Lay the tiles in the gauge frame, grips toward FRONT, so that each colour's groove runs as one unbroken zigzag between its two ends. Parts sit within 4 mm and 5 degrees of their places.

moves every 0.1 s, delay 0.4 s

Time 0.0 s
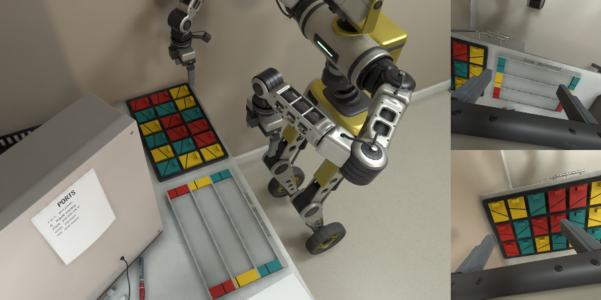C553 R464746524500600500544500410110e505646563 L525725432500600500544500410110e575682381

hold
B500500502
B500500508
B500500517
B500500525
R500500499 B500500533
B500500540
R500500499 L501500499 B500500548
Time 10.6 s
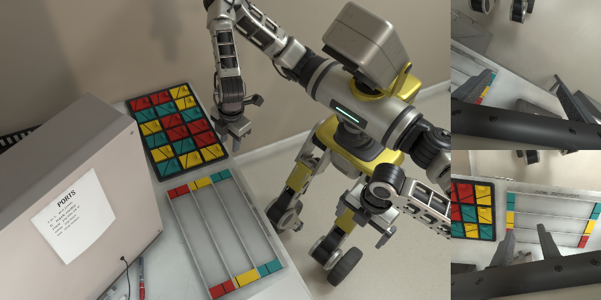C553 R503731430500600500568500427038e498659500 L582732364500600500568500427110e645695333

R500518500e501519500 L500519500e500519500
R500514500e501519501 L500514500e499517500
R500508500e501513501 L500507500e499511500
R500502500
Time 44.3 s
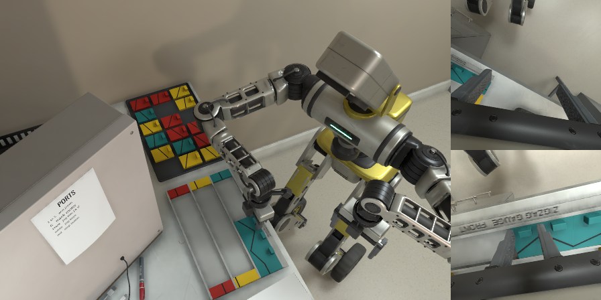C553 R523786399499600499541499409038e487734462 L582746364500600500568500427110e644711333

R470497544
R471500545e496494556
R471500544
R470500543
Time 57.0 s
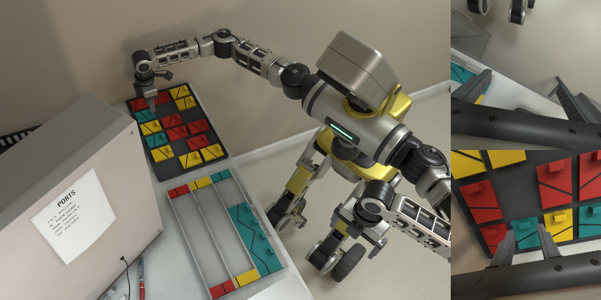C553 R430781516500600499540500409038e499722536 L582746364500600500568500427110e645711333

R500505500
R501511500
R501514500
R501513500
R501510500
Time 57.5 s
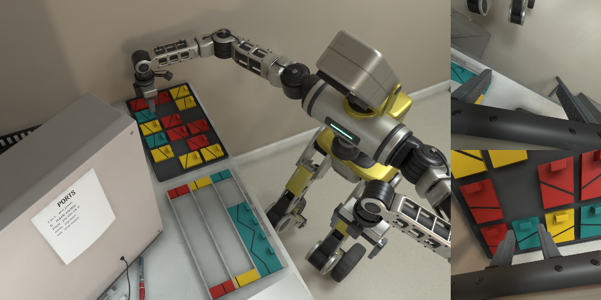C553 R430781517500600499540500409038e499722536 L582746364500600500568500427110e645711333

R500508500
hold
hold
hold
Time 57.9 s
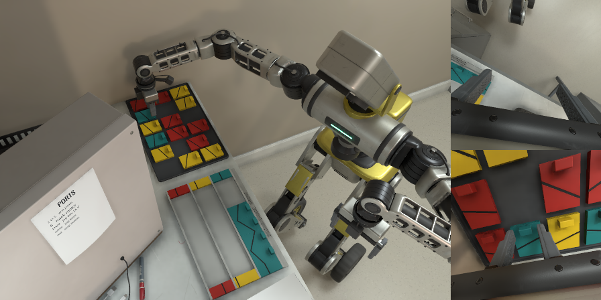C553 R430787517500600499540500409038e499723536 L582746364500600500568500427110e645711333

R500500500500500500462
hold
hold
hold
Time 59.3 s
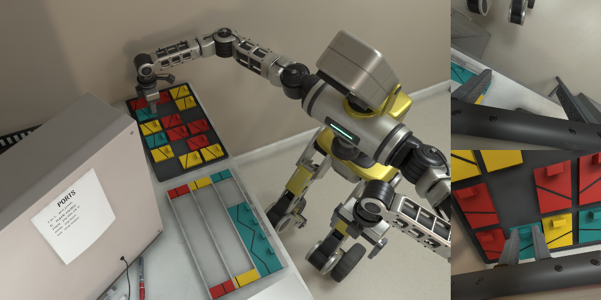C553 R433782514499600500540500409021e500722537 L582746364500600500568500427110e645711333

R536501460499500501500
R535500460
R535500460498500501500
R535500459
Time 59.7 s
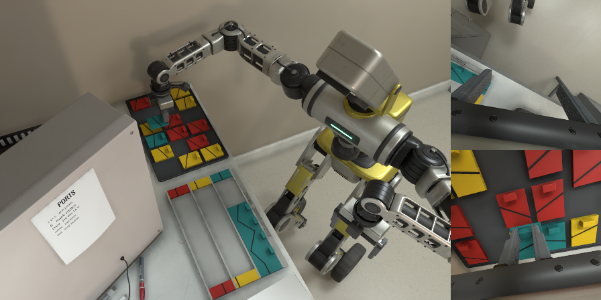C553 R447779499497600499540500409021e505719542 L582746364500600500568500427110e645711333

R535500460499500501500
R535501460
R535500460499500501500
R535500461499500501500
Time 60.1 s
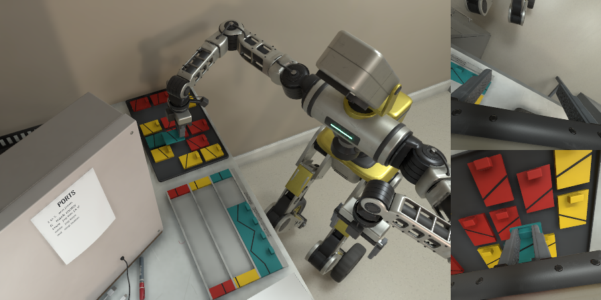C553 R462779481494600497540500409021e506718542 L582746364500600500568500427110e645711333

R535499461499500501500e479511473
R535499460499500501500e478511467
R535499460499500501500e478512461
R536501460499500501500e479514456
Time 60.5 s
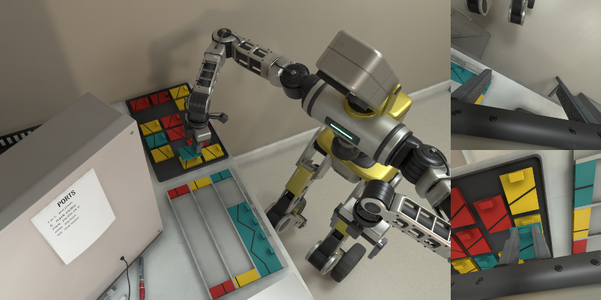C553 R478779463492600496540500408021e500722536 L582746364500600500568500427110e645711333

R535501461499500502500e481514451
R534501462
R530501467499500501500
R524503473
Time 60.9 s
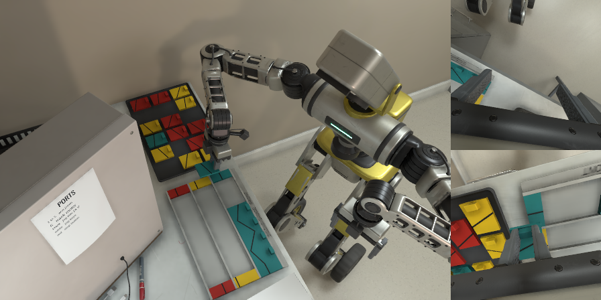C553 R493779446491599495540500409021e490727522 L582746364500600500568500427110e645710333

R517505481
R510506489
R504504495
hold
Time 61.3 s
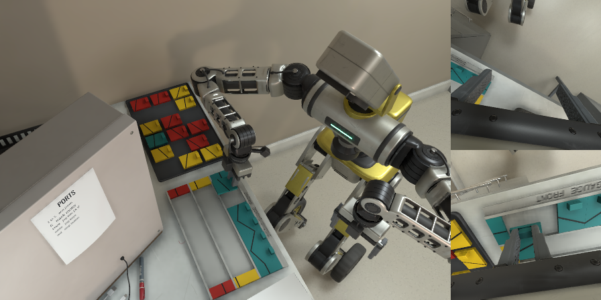C553 R507779430488599495540500408021e483733500 L582746364500600500568500427110e645711333

hold
hold
R501506499500499501500
R501513498
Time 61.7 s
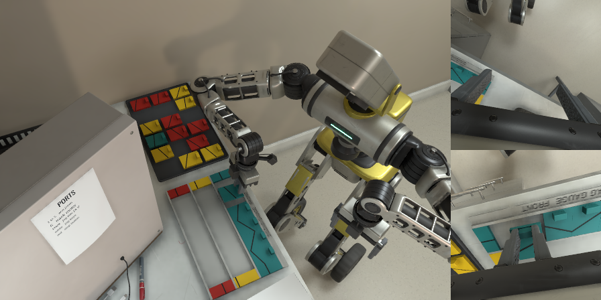C553 R511781426488599494540500408021e483736492 L582746364500600500568500427110e645711333

R501513498499500501500
R502509499
R506505498
R508502496501500499500
R506501497502500496500
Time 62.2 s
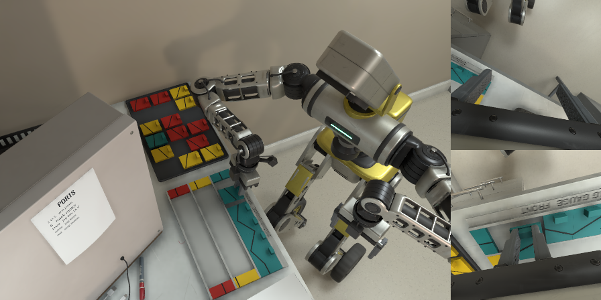C553 R511784425487599494541500409021e483737491 L582746364500600500568500427110e645711333

R503501499503499493500
R502502499503500491500
R502503499502500492500
R501503500501499495500
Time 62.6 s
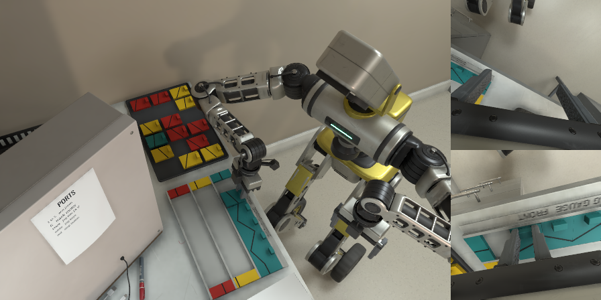C553 R513787424487599494541500409021e484739489 L582746364500600500568500427110e645711333

R501502500
hold
hold
R501501500500500499517
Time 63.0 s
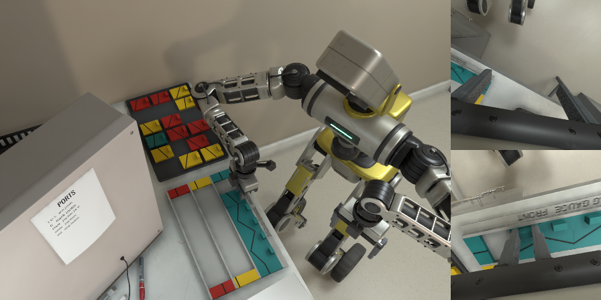C553 R513788424497600498541500409021e484739490 L582746364500600500568500427110e645711333

hold
R500500500
hold
hold
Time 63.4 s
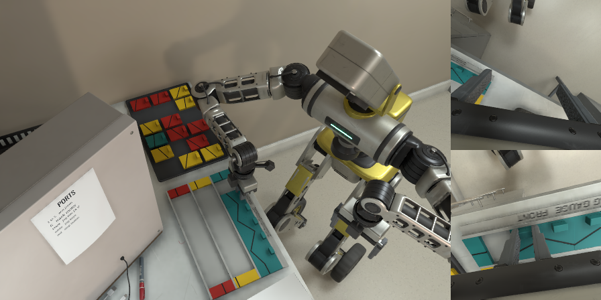C553 R513788424498600499541500409021e484739490 L582746364500600500568500427110e645711333

hold
R500493500
R499486501
R494481506
R486479513e498484516
R476483522
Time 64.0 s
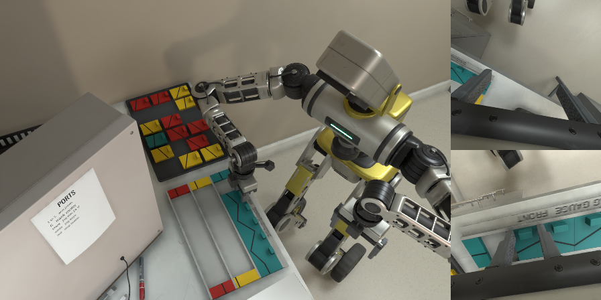C553 R513788424499600499541499409038e484740490 L582746364500600500568500427110e645711333

R467490530
R463496534
R462499535
R461500534501500500500
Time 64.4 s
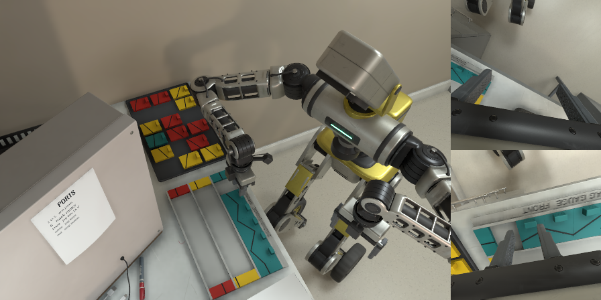C553 R510780427499600499541499409038e483735494 L582746364500600500568500427110e645711333

R461501534
R462500534
R462500534
R462500534
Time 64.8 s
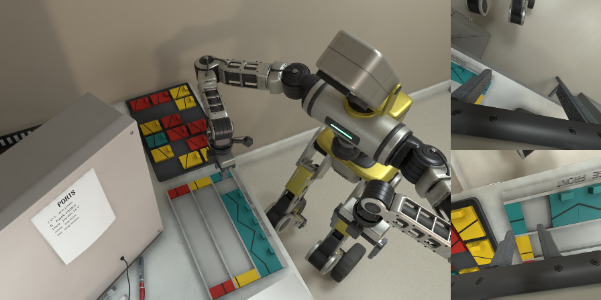C553 R494778441499600498541499409038e487730513 L582746364500600500568500427110e645711333

R462500534
R461500534
R461501534
R462502534
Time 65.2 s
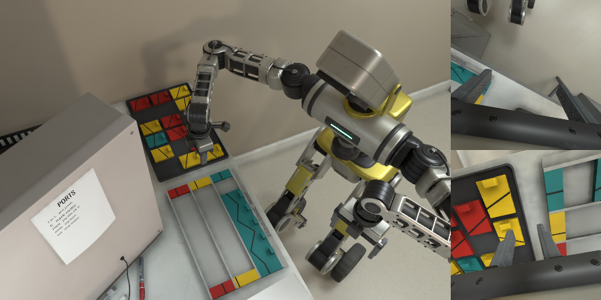C553 R477778456499600499541499409038e493726527 L582746364500600500568500427110e645711333

R463502533
R468503528
R475505522
R483506515
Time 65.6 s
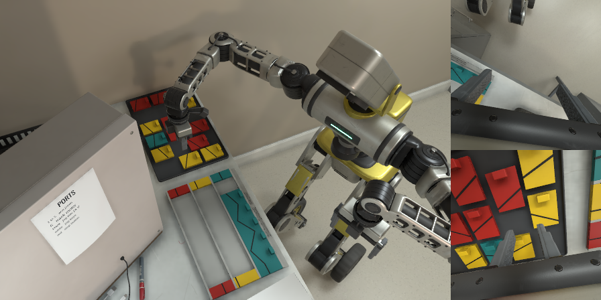C553 R460778471500600499541499409038e498723534 L582746364500600500568500427110e645711333

R490505509
R496503504
R499501501
hold
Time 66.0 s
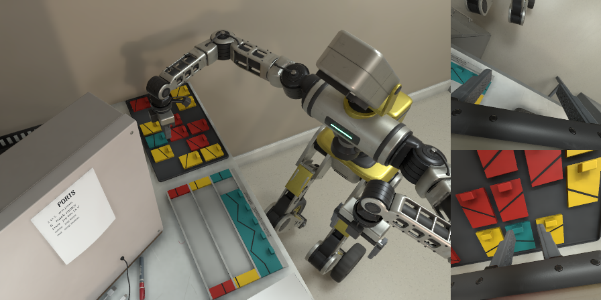C553 R446779484500600499541499409038e498723535 L582746364500600500568500427110e645711333

hold
R500506499
R499512499
R499514500500501499500
R500513501
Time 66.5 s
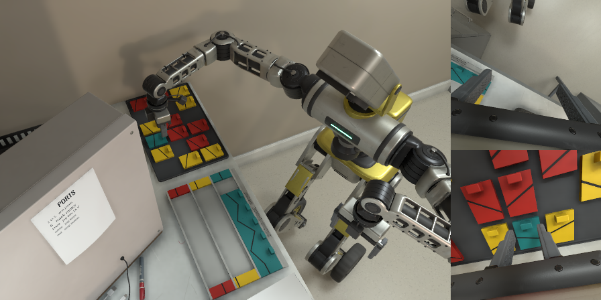C553 R444781487499600499541500409038e498723534 L582746364500600500568500427110e645711333

R500510500500500500500
R500507499
R500504500
hold
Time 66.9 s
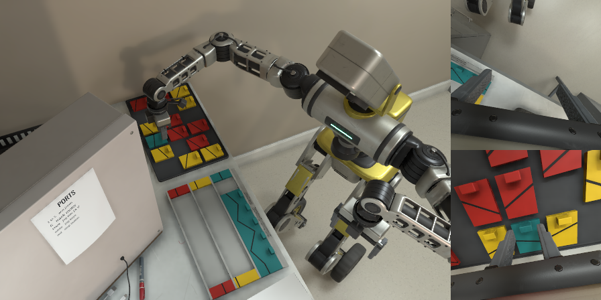C553 R443785486500600499540499409038e498724534 L582746364500600500568500427110e645711333

hold
R501500500500500500462
hold
R500500500
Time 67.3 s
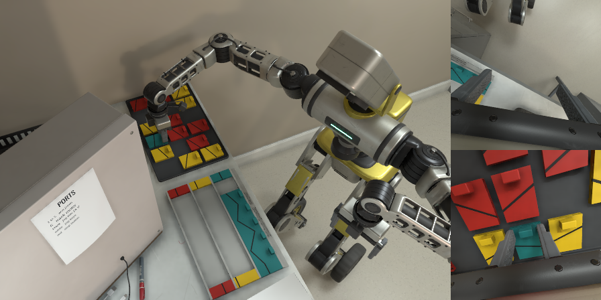C553 R443788486500600499540499409038e497724534 L582746364500600500568500427110e645711333

hold
hold
hold
R500494499
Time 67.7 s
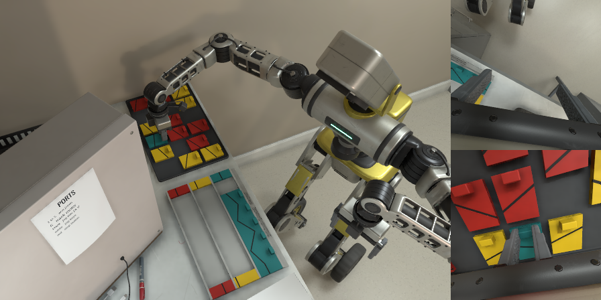C553 R444788486500600499540499409021e498724534 L582746364500600500568500427110e645711333

R501487498
R507482494500500501500
R516480489501500502500
R526485480501500502500
R534492473501500503500
